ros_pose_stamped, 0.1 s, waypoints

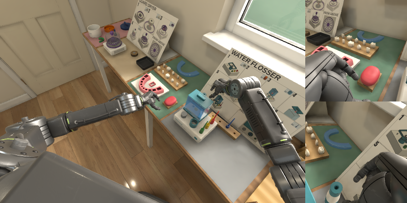R 653 -60 141, -2 34 -94, 100 3 -1, 22, tips 12 16 104, 12 63 105, 6 36 63, -9 34 55, -18 33 50. L 521 157 110, 23 -60 -77, -93 -36 0, 24, tips 13 -14 104, 13 -64 105, 5 -37 62, -8 -34 56, -18 -33 50. Base. Camera 123 29 684, 56 22 -80, 37 -93 0
right_pose: {position: {x: 0.6530, y: -0.0600, z: 0.1415}, orientation: {x: -0.688, y: -0.705, z: -0.116, w: 0.127}}
right_gripper: {position: 0.0216}
right_thumb: {thumb_x: 0.0124, thumb_y: 0.0156, thumb_z: 0.1043}
right_index: {index_x: 0.0123, index_y: 0.0632, index_z: 0.1055}
right_middle: {middle_x: 0.0056, middle_y: 0.0363, middle_z: 0.0625}
right_ring: {ring_x: -0.0086, ring_y: 0.0337, ring_z: 0.0553}
right_little: {little_x: -0.0184, little_y: 0.0327, little_z: 0.0503}
left_pose: {position: {x: 0.5207, y: 0.1566, z: 0.1099}, orientation: {x: 0.777, y: -0.530, z: 0.281, w: 0.191}}
left_gripper: {position: 0.0240}
left_thumb: {thumb_x: 0.0130, thumb_y: -0.0139, thumb_z: 0.1043}
left_index: {index_x: 0.0125, index_y: -0.0643, index_z: 0.1053}
left_middle: {middle_x: 0.0054, middle_y: -0.0368, middle_z: 0.0619}
left_ring: {ring_x: -0.0081, ring_y: -0.0337, ring_z: 0.0555}
left_little: {little_x: -0.0175, little_y: -0.0331, little_z: 0.0497}
base: {forward: 0.0000, left: 0.0000, turn_left: 0.000}

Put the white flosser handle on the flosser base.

right_pose: {position: {x: 0.6573, y: -0.0555, z: 0.1350}, orientation: {x: -0.689, y: -0.704, z: -0.119, w: 0.124}}
right_gripper: {position: 0.0213}
right_thumb: {thumb_x: 0.0126, thumb_y: 0.0163, thumb_z: 0.1043}
right_index: {index_x: 0.0123, index_y: 0.0631, index_z: 0.1054}
right_middle: {middle_x: 0.0056, middle_y: 0.0364, middle_z: 0.0627}
right_ring: {ring_x: -0.0087, ring_y: 0.0346, ring_z: 0.0545}
right_little: {little_x: -0.0182, little_y: 0.0329, little_z: 0.0497}
left_pose: {position: {x: 0.5205, y: 0.1561, z: 0.1097}, orientation: {x: 0.776, y: -0.532, z: 0.279, w: 0.194}}
left_gripper: {position: 0.0241}
left_thumb: {thumb_x: 0.0141, thumb_y: -0.0134, thumb_z: 0.1042}
left_middle: {middle_x: 0.0055, middle_y: -0.0370, middle_z: 0.0612}
left_ring: {ring_x: -0.0081, ring_y: -0.0338, ring_z: 0.0552}
left_little: {little_x: -0.0173, little_y: -0.0331, little_z: 0.0498}
base: {forward: -0.0001, left: 0.0002, turn_left: 0.001}
